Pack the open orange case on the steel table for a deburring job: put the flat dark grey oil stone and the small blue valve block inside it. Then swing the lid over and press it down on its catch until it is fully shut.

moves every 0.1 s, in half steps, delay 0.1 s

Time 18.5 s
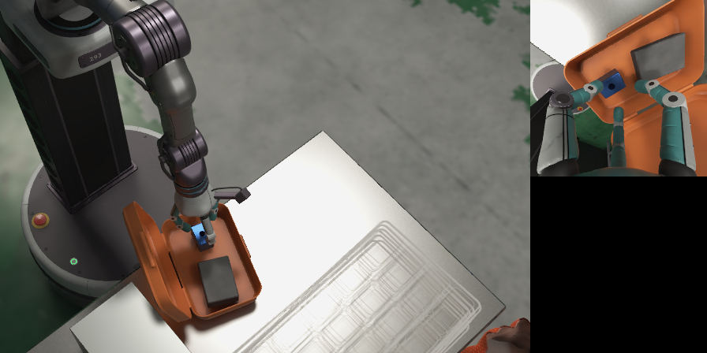C561 R488834402513598483445492417045t500471623i526515623m475514623e472724424

R497456500e500456500
R497460500e502460499
R498470501e503470498
hold
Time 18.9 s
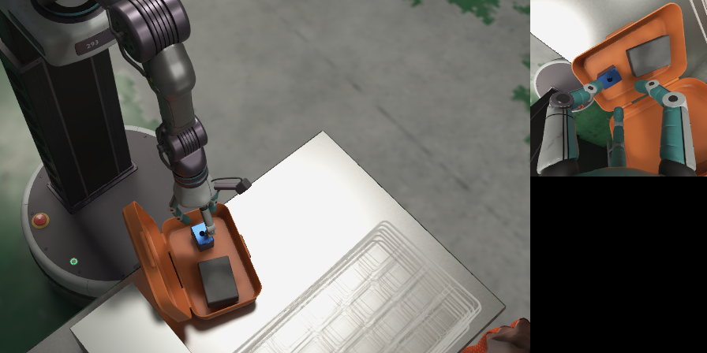C561 R488825402513598483445492417045t500471623i526515623m475514623e472715424

hold
hold
hold
hold
R489474495492496496500
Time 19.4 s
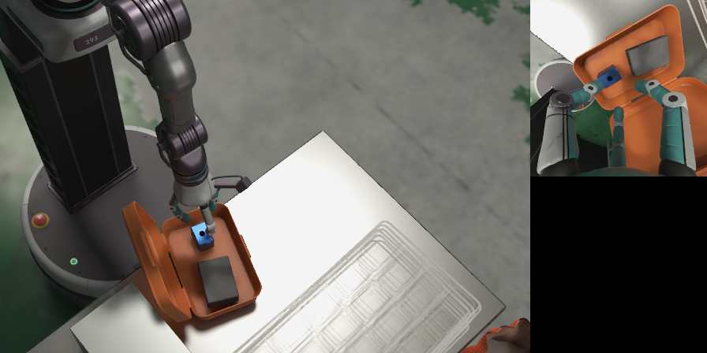C561 R488824402513598483445492417045t500471623i526515623m475514623e472713424

R479450491481492491500t500495500i504502500m495503500
R469432488475490489500
R461426484470490489500t500494500i505503500m495503500
R452430478469492491500t500496500m496502500
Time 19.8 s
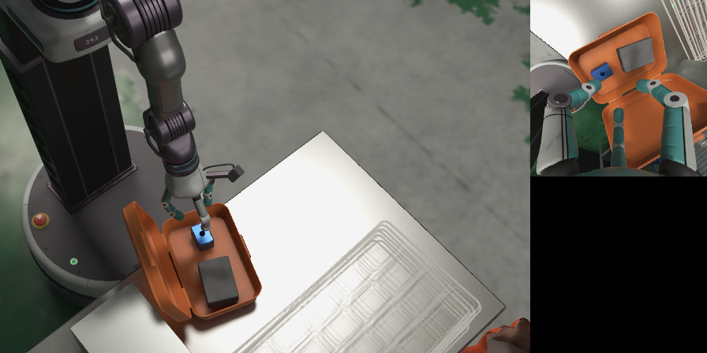C561 R485816400519594473448486416052t500467623i528516623m472516623e468705425

R447436474465494493500t500495500i505503500m495503500
R441444469464498494500
R434452466463500497500t500495500i505503500m495503500
R429462463464504498500
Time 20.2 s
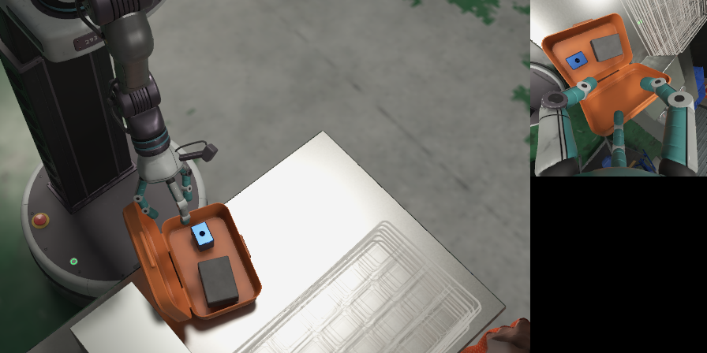C561 R475802395525584452451468419063t500462623i533519623m467519623e460697425

R429472463467506502500
R437480467471506504500
R450486475478504504500
R471492487487504502500
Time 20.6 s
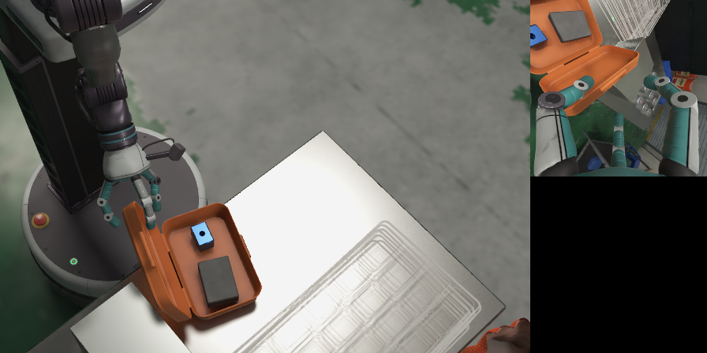C561 R463795388523571433449450430070t500459623i536521623m464521623e451698421

hold
hold
R497500500
R500504500
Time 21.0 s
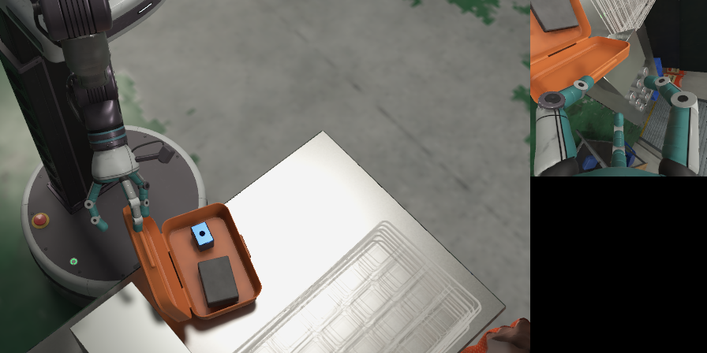C561 R459794386522567429448446433070t500459623i536521623m464521623e449699419

R508530504494496499500
R516558508490494497500
R517574510490494497500
R517570510490494497500
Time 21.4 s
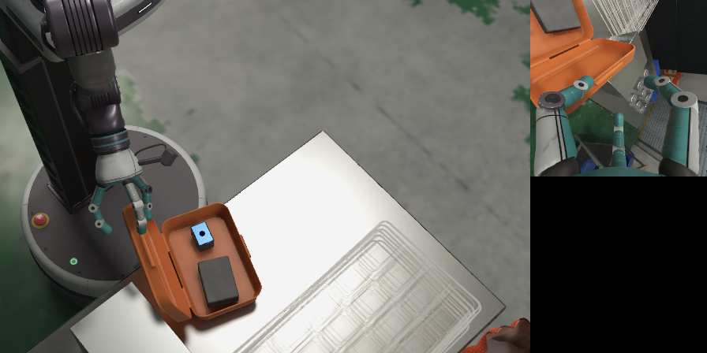C561 R461800387524564427449444434070t500459623i536521623m464521623e452708415

R518550519490490500500
R525528529489482505500
R534506540485474511500
R540492545483470514500
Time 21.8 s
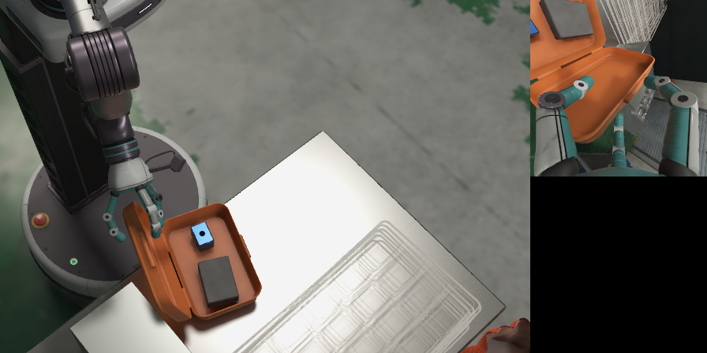C561 R464810389528560425453440435070t500459623i536521623m464521623e457724413

R542490544484468516500
R544494540484468516500
R551504540485466513500
R556514541487466512500t500497500i502501500m498501500
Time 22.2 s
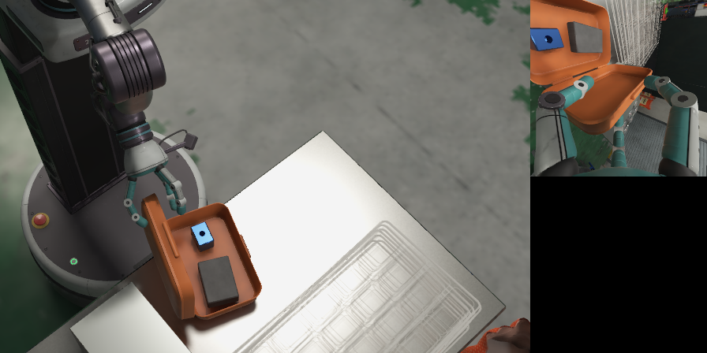C561 R473809398538555426474429434070t500459623i536521623m463521623e465729416

R560530538489470508500
R557546535491472504500
R551560530489474505500
R542564524487476507500t500497500i503502500m498501500
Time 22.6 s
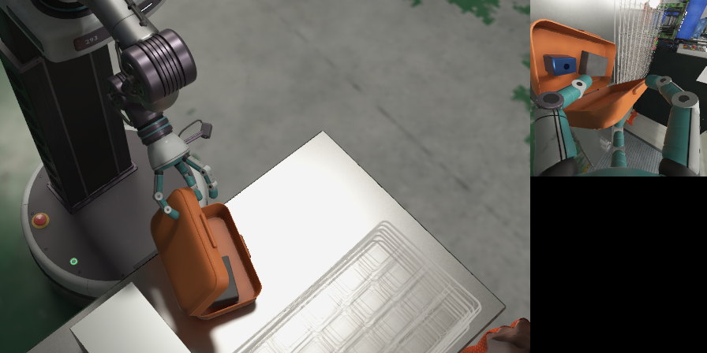C561 R486815406552551431496421438074t500456623i538522623m462522623e475737422

R531560519484478509500
R517548520484482509500
R487528527490490507500
R462504532498500504500t500501500i494496500m506497500
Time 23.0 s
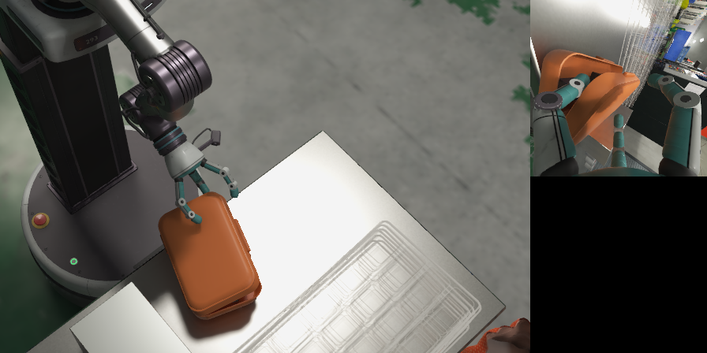C561 R493828411559547435510415448079t500453623i540523623m460523623e479751427

R461470525510502510500t500501500i489494500m511494500
R480446507520502518500i489494500m511494500
R512450469525504521500i489494500m510494500
R537468434524504520500i490494500m510494500
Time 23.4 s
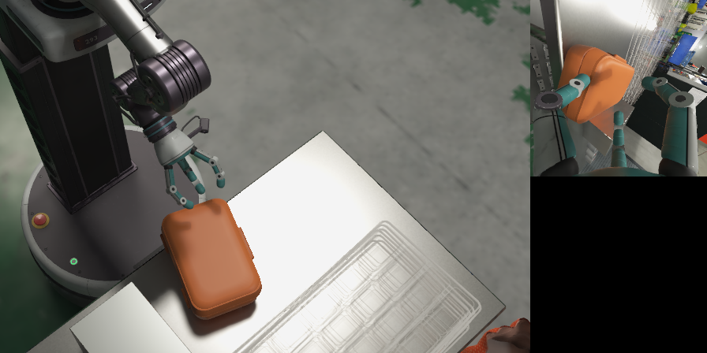C561 R488823415555555437517419444066t500454623i532518623m469518623e479746426

R552488411520506518500i490494500m510494500
R554502407519504516500i496498500m504498500
R542524428515504511500i496498500m504498500
R526544454510502507500i496498500m504498500
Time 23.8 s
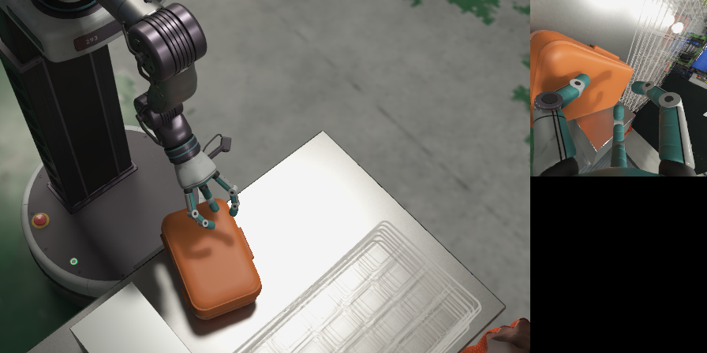C561 R497821400545570445524431432051t500454623i522512623m479512623e477724424

R509548479
R501538494t500497500i496498500m504498500
R497540500i496498500m504498500
R498542494m504498500
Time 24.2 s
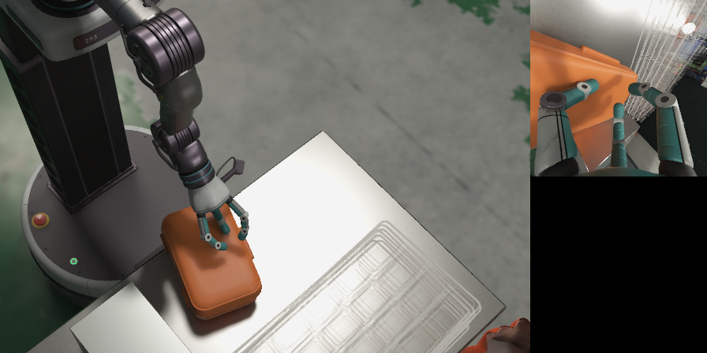C561 R501828394542574448526435428036t500467621i518510623m482510623e477729424

R499534491i496498500m504498500
Ri496498500m504498500
R500524490i496498500m504498500
Ri496498500m504498500
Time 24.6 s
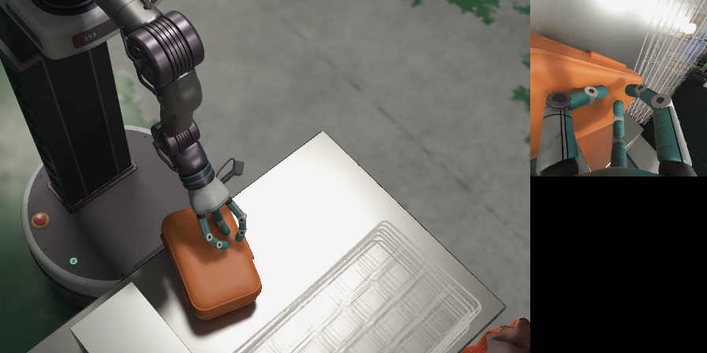C561 R500831395542575449526436428023t500478617i514508623m487508623e477731424

Ri496498500m504497500
Ri496498500m504498500
Rt500493506i497498498m504498498
Rt500501504i487493492m513492491
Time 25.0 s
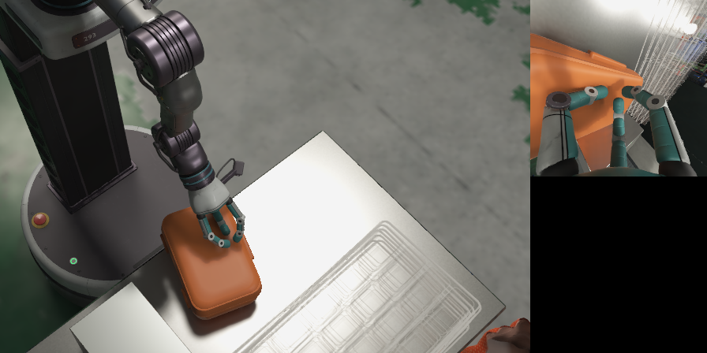C561 R501831395542575449526436428017t500478616i510506623m490506623e477731424

Rt500509501i478487483m522487482
Rt500510499i475486478m524486478
R496490498t500502502i482490486m517490486
R496462501t500504499i479488481m520489481
